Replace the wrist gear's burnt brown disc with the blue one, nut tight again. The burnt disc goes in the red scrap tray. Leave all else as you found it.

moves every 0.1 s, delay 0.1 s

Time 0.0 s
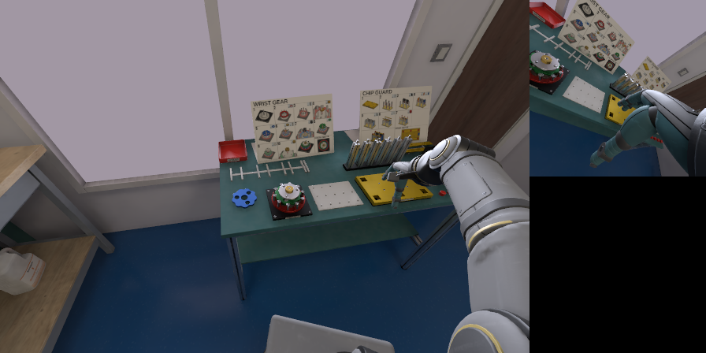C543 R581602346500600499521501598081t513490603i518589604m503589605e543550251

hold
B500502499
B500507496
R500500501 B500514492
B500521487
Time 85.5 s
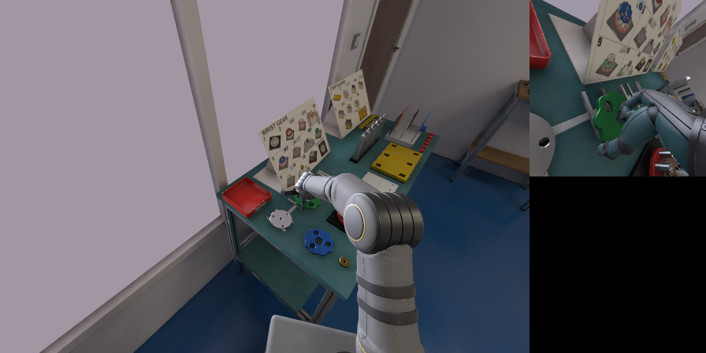C543 R538663386503600495532504595058t510502604i517535554m502611600e543570299

R500515499
R500509500
hold
R501501500
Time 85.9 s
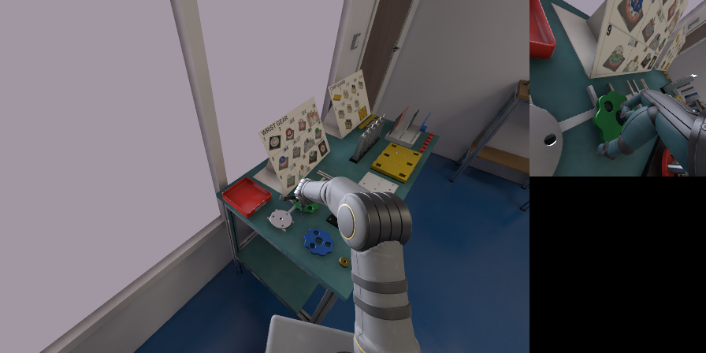C543 R537668386503600495532504595058t510502604i517535554m502611600e541572302

hold
hold
Rt506496501m500507495
Rt507495501m500509493
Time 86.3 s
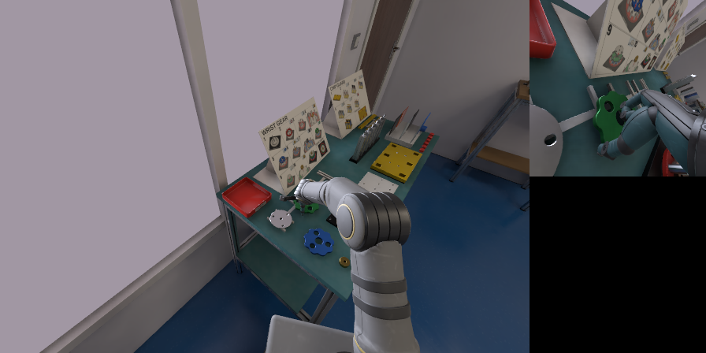C543 R538668386503600495532503595059t510502604i517535554m502611600e541572302

Rt506498501m500509493
Rt503495500m500505496
Rt499493499m501501500
Rt497493499m501498502
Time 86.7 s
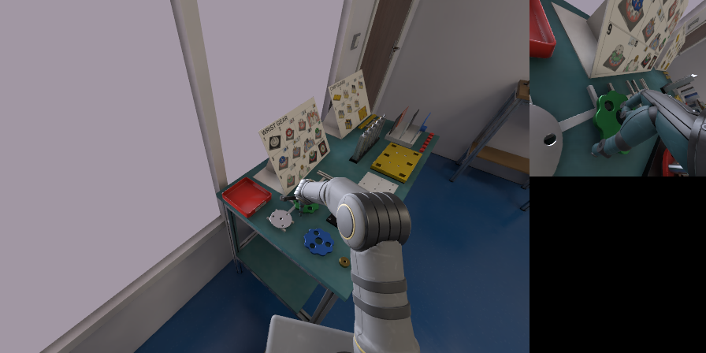C543 R538668386503600495532504595069t516497605i517535554m502621593e541572302

Rt497492498m501498502
hold
Rt499497499
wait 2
R500494500
R500488500
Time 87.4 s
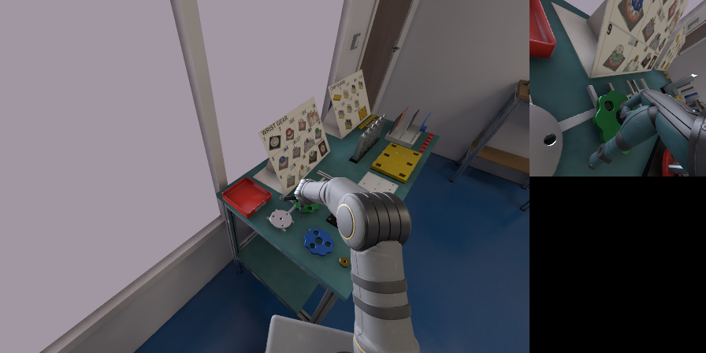C543 R538668386503600495532504595077t513488603i517535554m503619595e541572302

R500478500
R500468500
R500455500
R502443500
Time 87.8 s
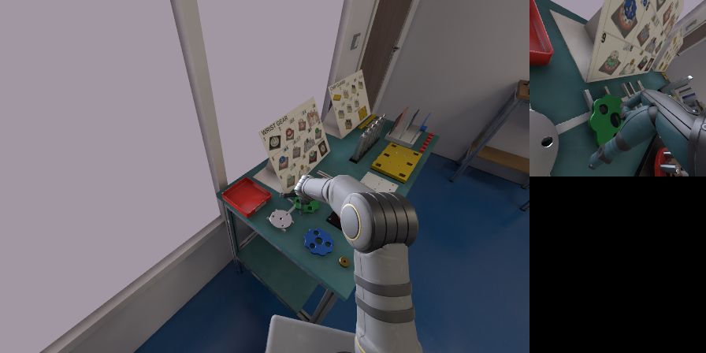C543 R537661386503600495532503595077t513488603i517535554m503619595e543569298

R507437499
R514437497500498501500
R529447492500496501500
R544460487500494501500
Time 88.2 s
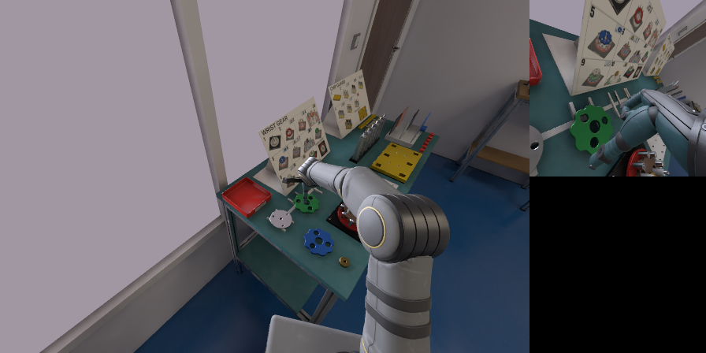C543 R539644386503600496532503595077t513488603i517535554m503619595e546564292

R557475483501492501500
R564487482501491501500
R568495480501491502500
R569499480501491502500
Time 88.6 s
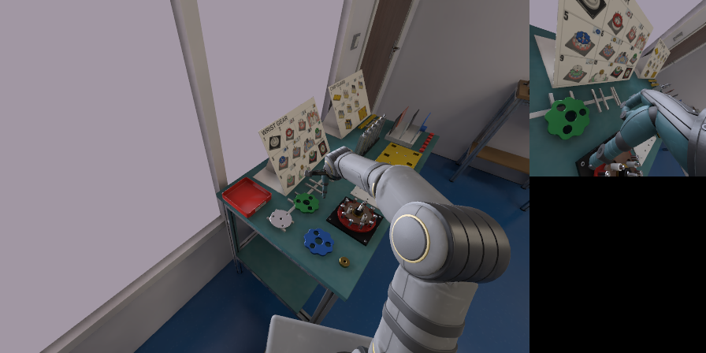C543 R554634382502600497524503597077t513488603i517535554m503619595e553559284

R569499479501491501500e539502479
R566501479501491501500e540505481
R555509482501492501500
R540519487501494501500
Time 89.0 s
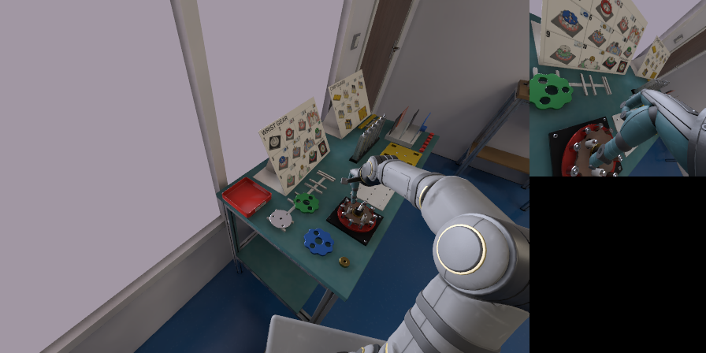C543 R575634375501600498514502599077t513488603i517535554m503619595e564559278

R523524492
R511523496
R504516498
hold
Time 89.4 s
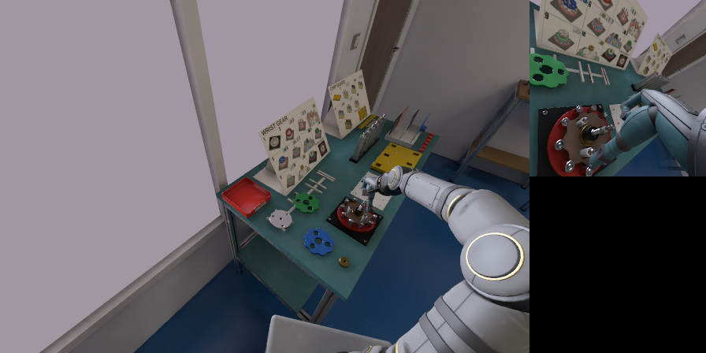C543 R585640372500600498509502600077t513488603i517535554m503619595e572562276

hold
hold
hold
hold
Ri500496510m501498501
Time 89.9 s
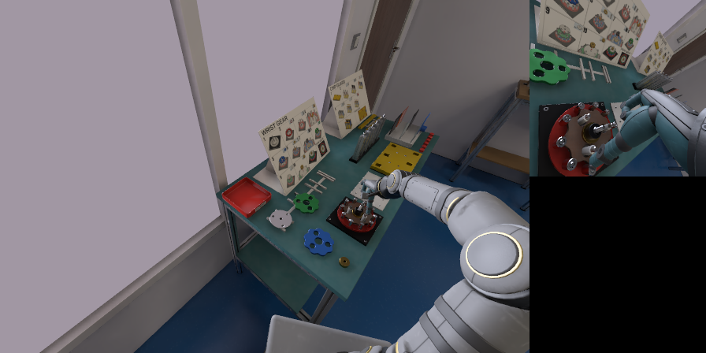C543 R586643372500600498509502600077t513488603i517535554m503619595e572562277

Rt500501500i500500533m501491504
Ri502525549m502483508
Ri505552540m502480509
Ri505551518m501481506
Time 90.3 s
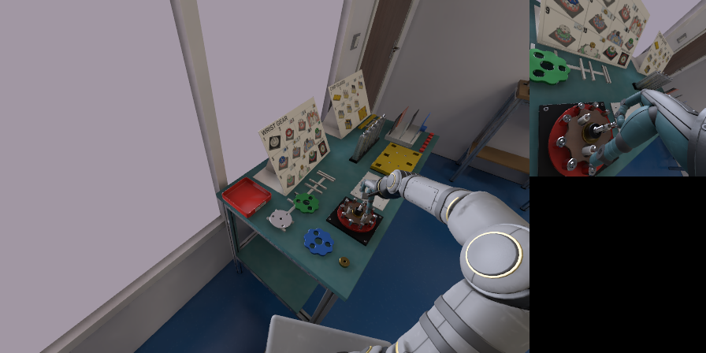C543 R586643372500600498509502600074t513489603i519544598m505606601e572562277

Ri500529501m500487503
Ri499513497
Rt500501501
hold
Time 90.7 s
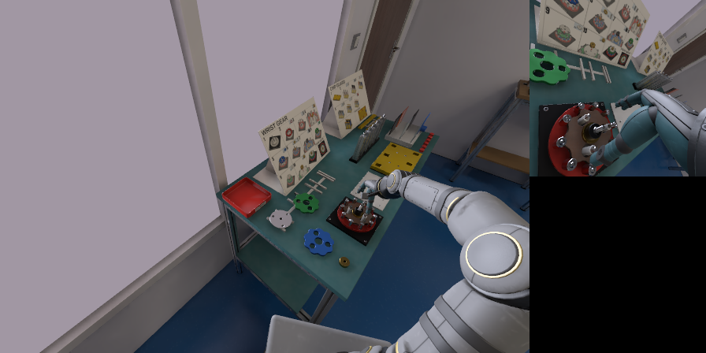C543 R586643372500600498509502600081t513489603i520585606m505591606e572562277

hold
R500503500t500508502i500496501m500496500
R500506500t500514502i500491501m500491500
R499509500t500515501i500488501m500489500
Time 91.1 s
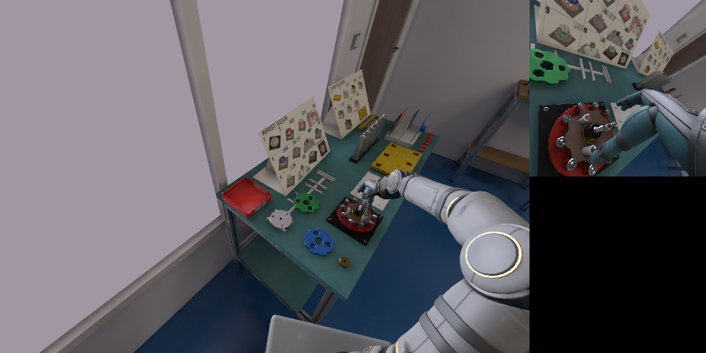C543 R586643372500600499509501600081t513493604i520585606m505588606e572562277

R499510500i500492499m500489499
R499510500t499508499i500492499m500489499
R500510500t499508500i500491500m500488500
R500512500t500505500i500496500m500495500
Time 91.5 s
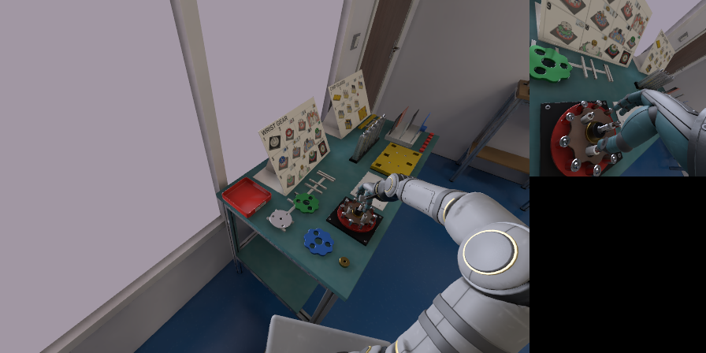C543 R585646372500600498509502600053t513508605i520573605m505573605e573563278

R500515499t500504500i500496500m500495500
R499519499t500504500
R499521500t502523495i499488498m500488497
R499519500t500503500i500498500m500498500
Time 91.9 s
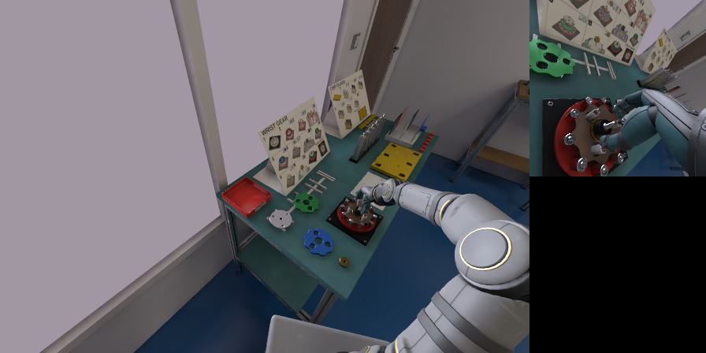C543 R585651372500600498509502600041t513514605i520567605m505567605e573564279

R500515500t500495500
hold
R501505500t500493501
Rt500497500
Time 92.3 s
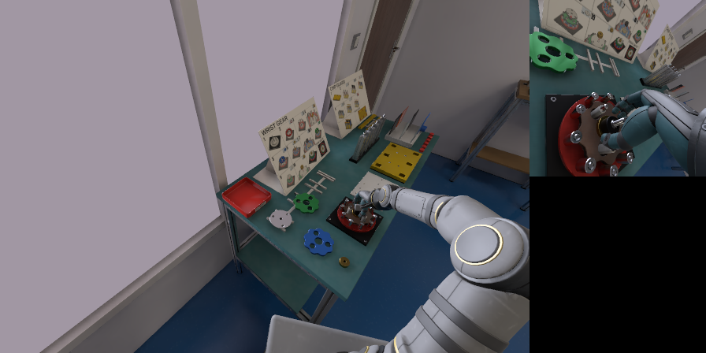C543 R585656372500600498509502600039t513514604i520566606m505565605e574566281

Rt500499500
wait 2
Rt500506500i500494500m500495500
Rt500512500i500488500m500489500
Rt500503500i500498500m500499500
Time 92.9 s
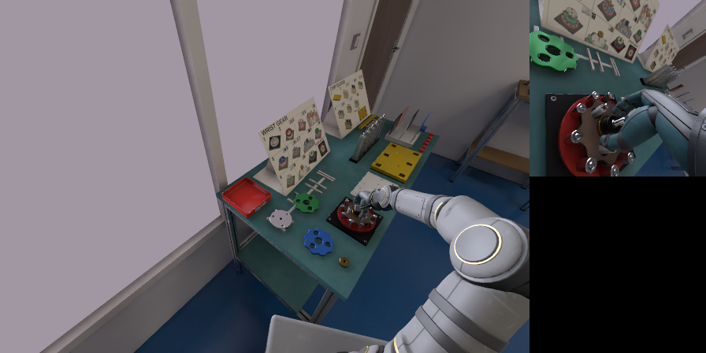C543 R585656372500600498509502600039t513514605i520565606m505564605e574566282

Rt500508499i500497499m500497499
Rt500499500i500496500m500496500
Rm500496500
R500499500i500496500m500496500
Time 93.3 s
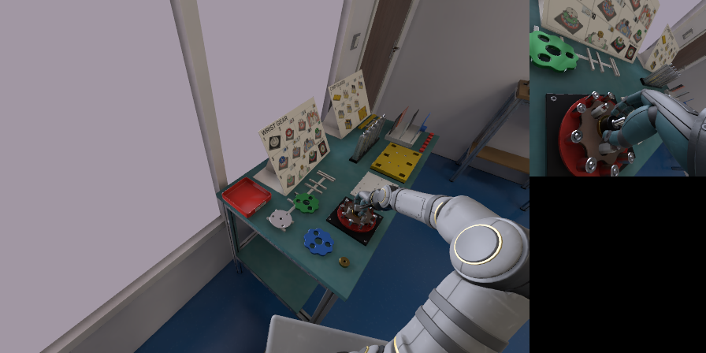C543 R585656372500600498509502600025t513521604i520558605m505558605e574566282

Rt500505499i500499499m500500499
Rt501511498i500498499m500498499
Rt501515496i499495498m500496498
Ri499494498m500495498
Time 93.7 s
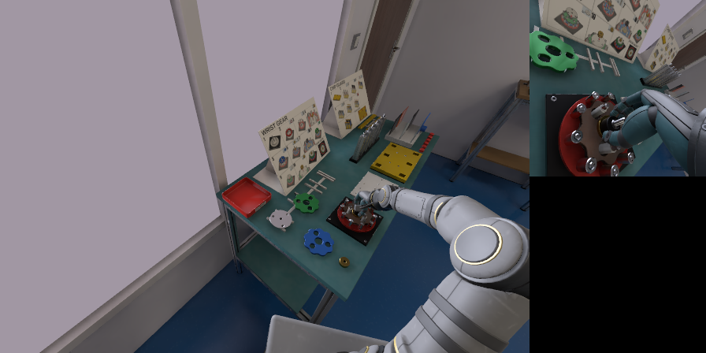C543 R585656372500600498509502600022t513522604i520556605m505557605e574566281

Rt501513497i499492498m500494498
hold
hold
R500497500i499493498
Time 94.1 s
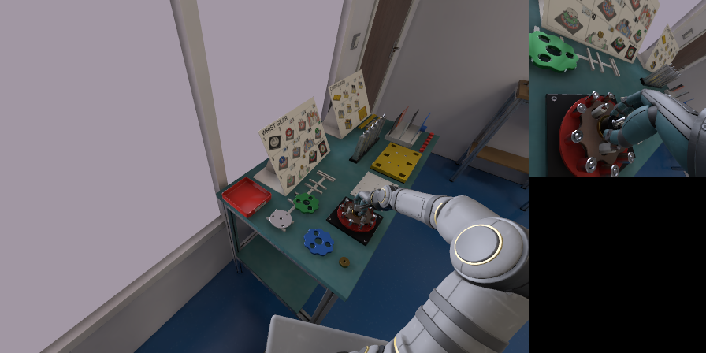C543 R585656372500600498509502600021t513522604i520556605m505556604e574566281

R500493500
R500485499
R500477499
R500471499
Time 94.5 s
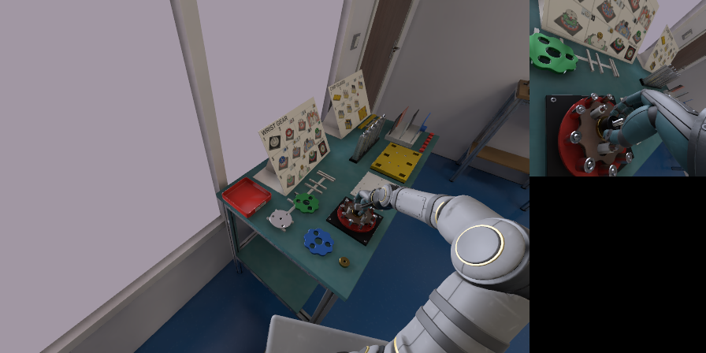C543 R585654372500600498509502600021t513522604i521555605m505556604e574565281

R500467500
R494467506500502501500
R484469516500505501500
R470475527500509501500
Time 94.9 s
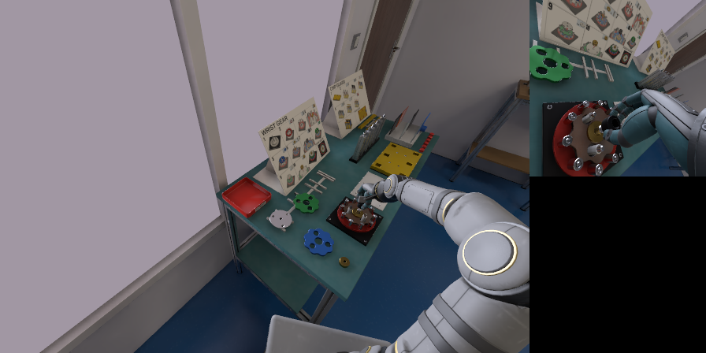C543 R585645372500600499510501600021t513522604i521556605m505556604e572562277

R459484537500513500500
R452495543500516500500
R451506546500517499500
R460522540500514499500
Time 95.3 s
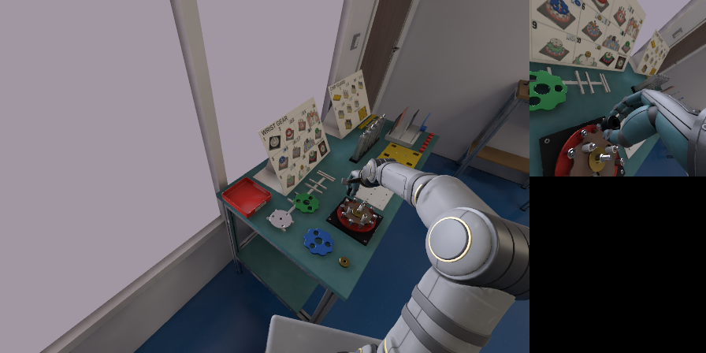C543 R574639381499600498521502598021t513522604i521556605m505556604e562562284

R473541527501510499500
R486554514
R494559505
R498553501
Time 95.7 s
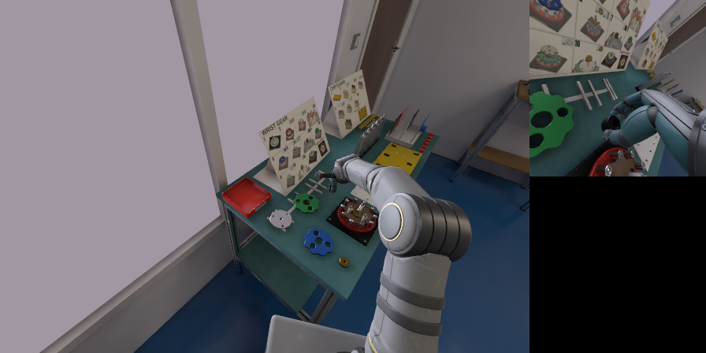C543 R563649392499600498534502594021t513522604i521556605m505556604e554568296

R500543499500500500500
R501532498
R502522498
R502514499
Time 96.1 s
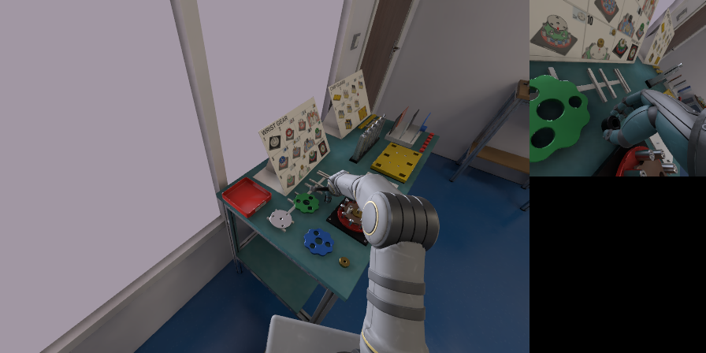C543 R562664392499600498534502594021t513522604i521556605m505556604e551573302

R501507500
R501503500t502513496i498493498
hold
hold
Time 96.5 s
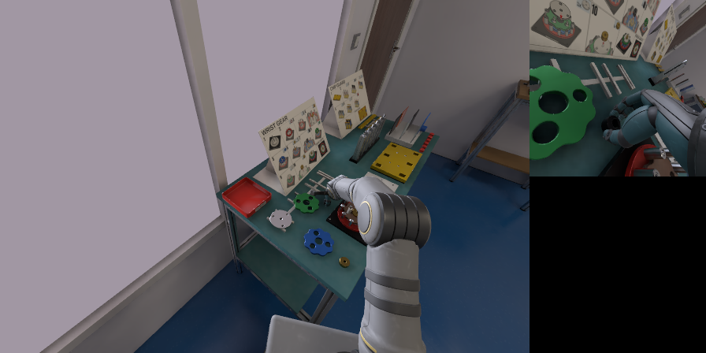C543 R563668392499600498534502594021t513522604i520556605m505556604e551575303

Rt502510498i499495499m500496499
Rt500503500i500498500m500499500
Rt500499500i501500500m500501500
Ri500501500m500501500
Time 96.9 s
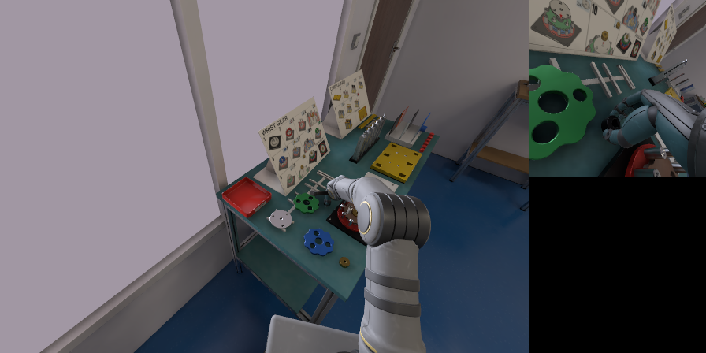C543 R563668392499600498534502594022t513522604i520556605m505556605e551575303

Rt500499500i500502500m500502500
Rt500498500i500503500m500503500
Rt500494500i500506500m500506500
Rt500493500i500507500m500506500
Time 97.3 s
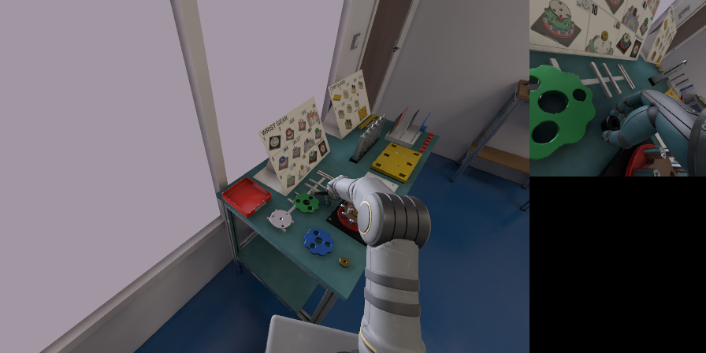C543 R563668392499600498534502594026t513520605i520558606m505559605e551575303

Rm500505500
hold
hold
hold
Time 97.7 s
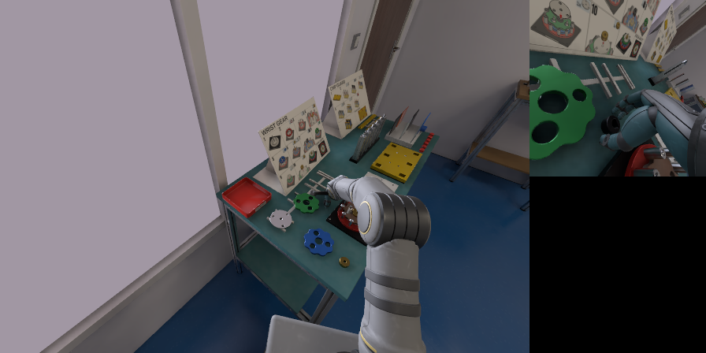C543 R563668392499600498534502594040t513513605i520565606m505565605e551575303

hold
R501495500
R501488500
R501476500e507490490
R501466499e509486486
R500452499e509482481
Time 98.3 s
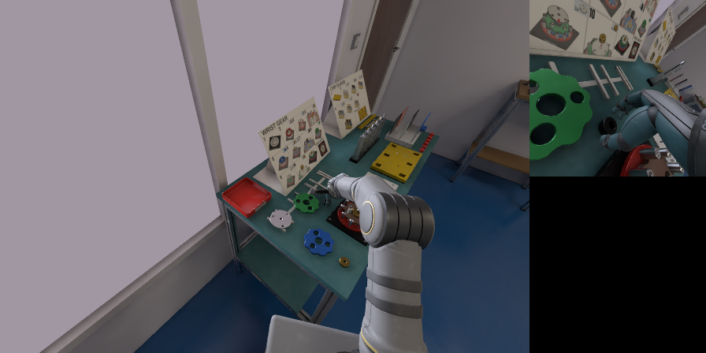C543 R563665392499600498534502594040t513513605i520565606m505565605e551574302

R501443498500499500500e509479477
R505438495500493501500
R510441491500486503500
R518456485500476505500
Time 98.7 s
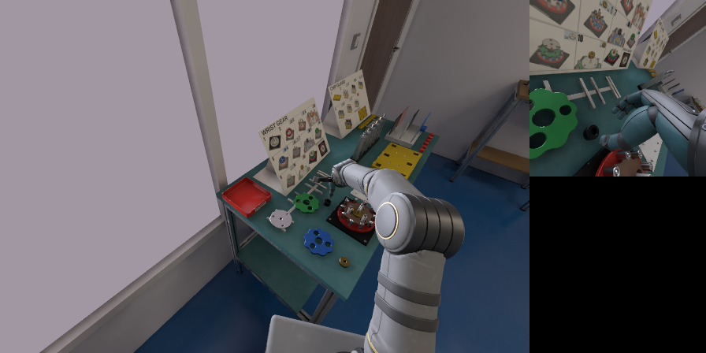C543 R563648391499600499533502594040t513513605i520565606m505565605e555568295

R524472480501468506500
R528486478501463507500
R529493477501461508500
R529495477500460509500
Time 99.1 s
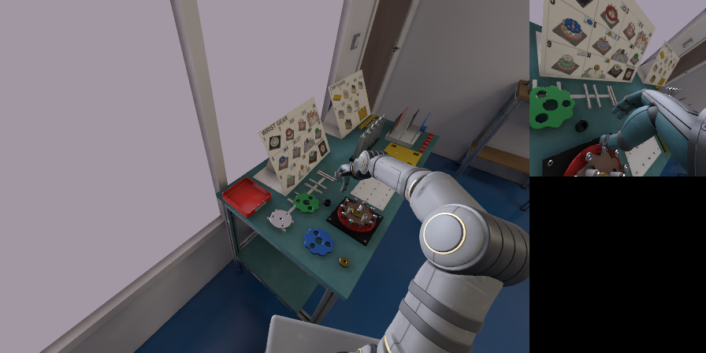C543 R570638385494600497499503600040t513513605i520565606m505565605e574568285

R529497477499459509500
R529498477499459509500
R528501478498460508500
R525506480497465507500
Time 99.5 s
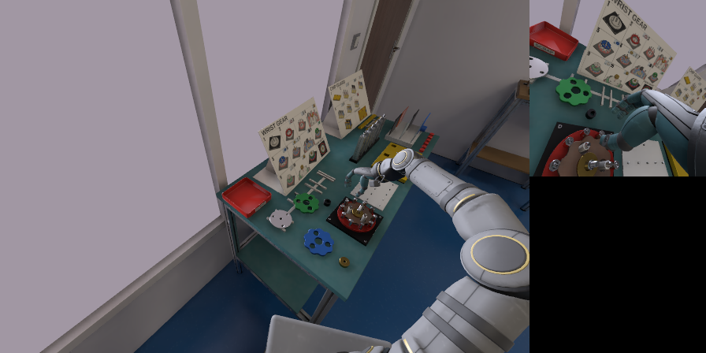C543 R578636379488599492461503592040t513513605i520565606m505565605e585576283

R520512483497470505500
R513518489497480504500
R507519494
R503515497
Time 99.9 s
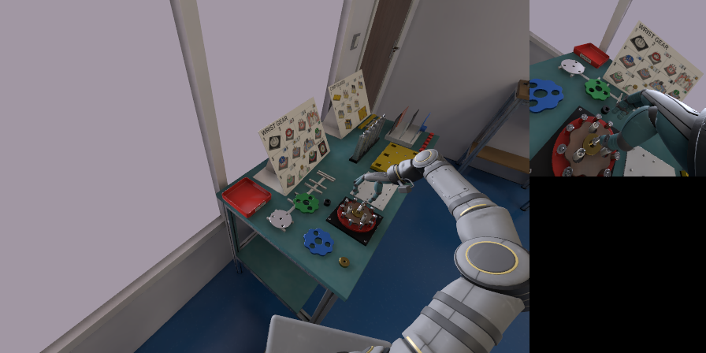C543 R585639373486598485432501573040t513513605i520565606m505565605e591588287

hold
hold
hold
hold
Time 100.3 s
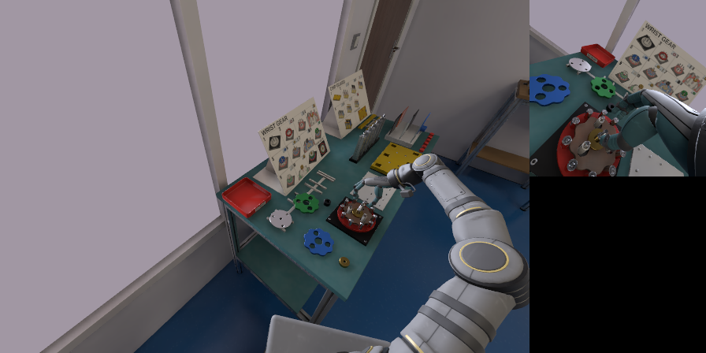C543 R585643373486598484429501571040t513513605i520565606m505565605e591590289

hold
Ri500501500
Rt499495501i498507501m500492497
Rt500486501i496516501m499479484
Rt500480499i495520498m500473468
Rt500482498i494515497m501481464
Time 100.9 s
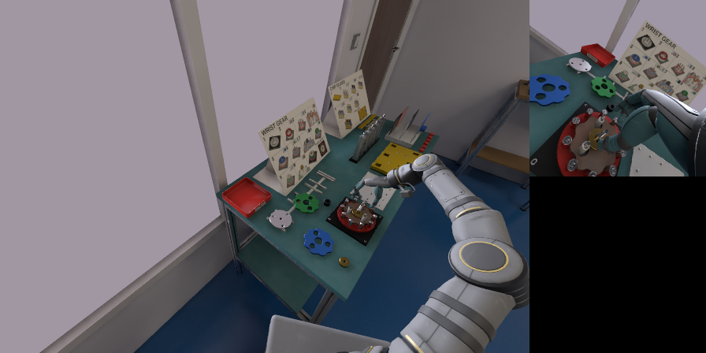C543 R585643373486598484429502571048t513504606i518578607m504550595e591590289

Rm501492475
Rm500499490
Rm500500496
hold
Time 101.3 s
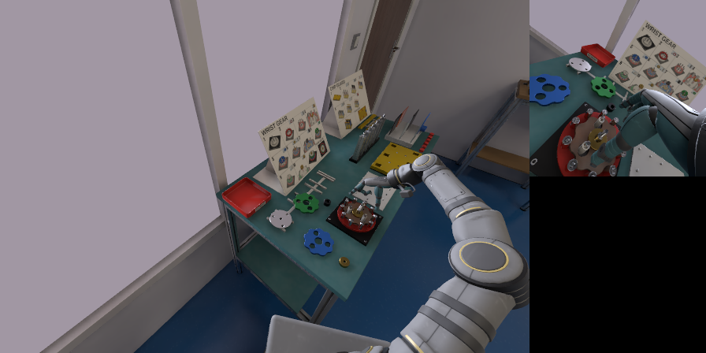C543 R585643373486598484429502571061t512490603i513588604m505537564e591590289

R500501500t500508500i500494501
R500505500t500512497i500489497
R501508500t500515491i500489494
R501510500t500512488i500488487
R501510500t501509496i500493498m500500499
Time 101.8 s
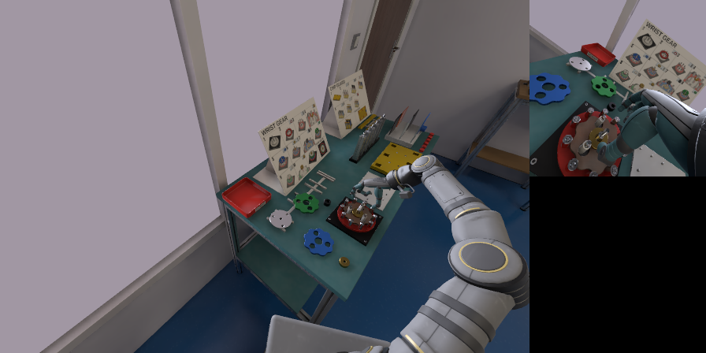C543 R585644373486598484429502571039t513504599i513575600m505537563e591591289

R501510500501500499500t501518498i502481496m500500497
R501512499t500501497i500499496m500499500
R501515499t500507498i501493497m500499500
R500520499t500496497i499505497m500500501e505510499
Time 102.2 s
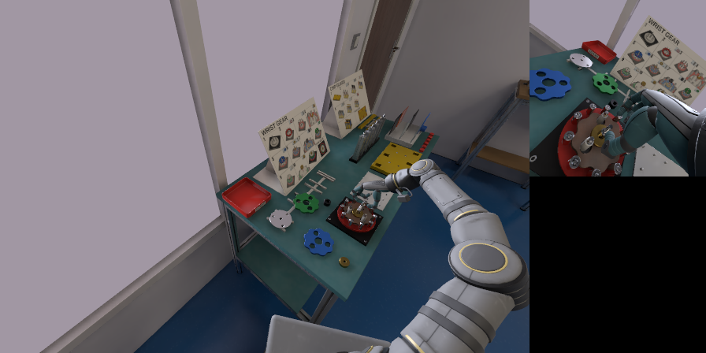C543 R586648372486598484429502571022t513515593i514563594m505536561e592592288

R500527499t499494498i499505498
R499531499t499493498
R500530500
R500526500
